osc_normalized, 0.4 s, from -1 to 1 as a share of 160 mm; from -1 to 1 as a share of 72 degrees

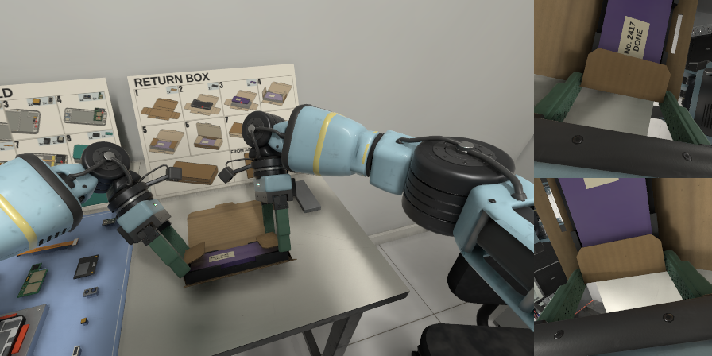R 534 -122 50, -62 6 -78, 79 3 -62, 91. L 530 51 50, -53 -50 -68, -78 -2 62, 92. Base. Camera 222 -22 445, 77 -20 -61, -25 -97 0

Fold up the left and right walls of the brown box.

[-0.058, 0.000, -0.009, 0.006, -0.213, 0.004, -0.61, -0.060, 0.003, -0.010, 0.004, -0.212, -0.009, -0.61, 0.000, 0.000, 0.000]
